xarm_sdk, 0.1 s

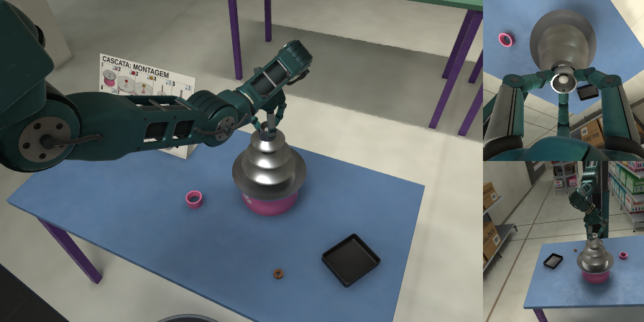R 587 -109 1033, 0 -1 -100, 10 -99 1, 36, tips 0 -26 151, 24 14 151, -22 13 151. Camera -120 -413 1781, 57 32 -75, 42 -91 -7
arm.set_servo_cartesian([587.2, -109.5, 1032.7, 179.3, 0.1, 5.8])
arm.set_gripper_position(206)
arm.move_thumb(0.0, -26.2, 150.8)
arm.move_index(23.7, 13.7, 151.4)
arm.move_middle(-21.7, 12.5, 150.7)

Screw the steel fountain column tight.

arm.set_servo_cartesian([586.5, -109.9, 1033.6, 179.3, 0.1, -21.7])
arm.set_gripper_position(123)
arm.move_thumb(0.0, -1.9, 138.3)
arm.move_index(-9.2, -5.7, 129.9)
arm.move_middle(8.0, -4.5, 131.4)
